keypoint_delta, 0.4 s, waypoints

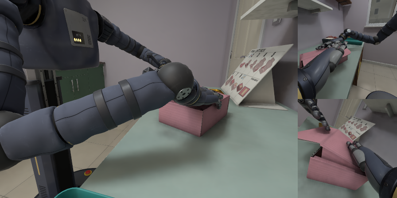R 146 174 438, 16 89 42, 71 -40 58, 32, tips 54 101 80, 27 143 97, 4 153 102, -18 145 98, -32 104 102. L 19 129 608, -49 70 -53, -37 38 85, 30, tips 56 -104 74, 26 -143 97, 4 -154 102, -18 -145 97, -41 -125 80. Base. Camera 1011, 0 27 96, 100 -1 0

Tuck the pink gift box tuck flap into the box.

R498501502509499498502502493t500500500i500501500m500500500r500500500l500495502 L497488499508505498509504499t500500500i500501501m500501500r500500500l500501504 B500500500
